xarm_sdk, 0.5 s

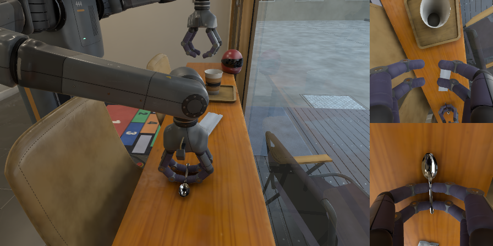R 550 -426 -3, 0 0 -100, -100 0 0, 1, tips 22 -11 155, 22 9 155, -22 11 156, -22 -11 156. L 564 57 217, 1 0 -100, 95 -32 1, 26, tips 22 22 156, 22 -23 156, -22 -23 156, -22 22 156. Camera 607 -899 436, -11 87 -49, 99 11 -2
right.set_servo_cartesian([550.0, -425.9, -3.1, 179.7, 0.0, -90.3])
right.set_gripper_position(7)
right.move_thumb(22.1, -11.3, 154.9)
right.move_index(22.1, 9.1, 155.1)
right.move_middle(-22.1, 10.8, 155.7)
right.move_ring(-22.1, -10.7, 155.8)
left.set_servo_cartesian([564.4, 57.2, 216.8, 179.6, -0.2, 71.5])
left.set_gripper_position(147)
left.move_thumb(22.1, 22.3, 155.8)
left.move_index(22.1, -23.0, 156.1)
left.move_middle(-22.1, -22.7, 156.3)
left.move_ring(-22.1, 22.5, 156.1)

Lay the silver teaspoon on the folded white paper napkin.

right.set_servo_cartesian([551.0, -421.0, 26.0, 179.7, -0.1, -91.8])
right.set_gripper_position(0)
right.move_thumb(22.1, -8.5, 153.0)
right.move_index(22.1, 4.3, 152.3)
right.move_middle(-22.1, 3.1, 151.6)
right.move_ring(-22.1, -2.9, 151.8)
left.set_servo_cartesian([564.5, 57.1, 216.7, 179.6, -0.2, 71.5])
left.move_thumb(22.1, 22.4, 156.7)
left.move_index(22.1, -23.3, 156.2)
left.move_middle(-22.1, -22.5, 156.1)
left.move_ring(-22.1, 22.2, 156.0)
